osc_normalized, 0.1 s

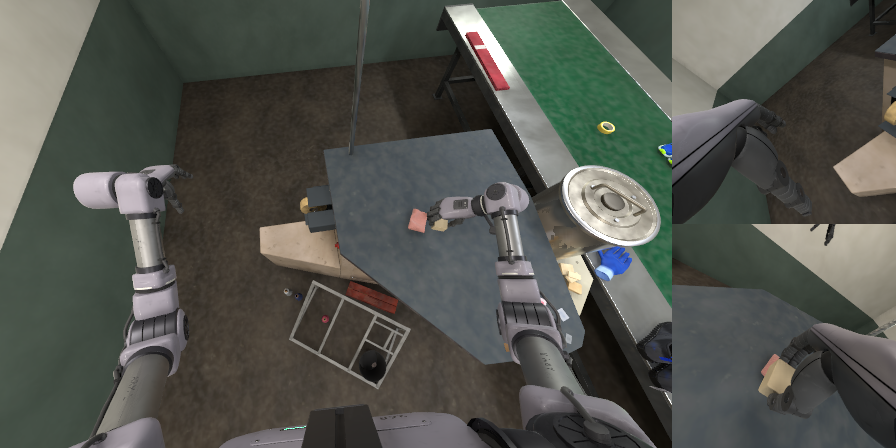R 473 -403 1087, -1 1 -100, 30 96 0, 42, tips 15 18 124, 23 74 125, 5 75 125, -13 71 122, -33 69 110. L 593 425 1236, 0 0 -100, -100 0 0, 96, tips 15 12 123, 26 -105 124, 5 -106 125, -16 -106 122, -40 -102 103. Base. Camera 216 -5 1834, 36 -3 -93, -9 -100 0

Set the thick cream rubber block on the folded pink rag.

[0.085, 0.062, -0.044, 0.005, 0.005, -0.046, 0.44, 0.000, 0.000, 0.000, 0.000, 0.000, 0.000, 0.000, 0.000, 0.000, 0.000, 0.000, 0.000, 0.000, 0.000, 0.000, 0.000, 0.000, 0.000, 0.000, 0.000, 0.000, -1.00, 0.000, 0.000, 0.000, 0.000, 0.000, 0.000, 0.000, 0.000, 0.000, 0.000, 0.000, 0.000, 0.000, 0.000, 0.000, 0.000, 0.000, 0.000]
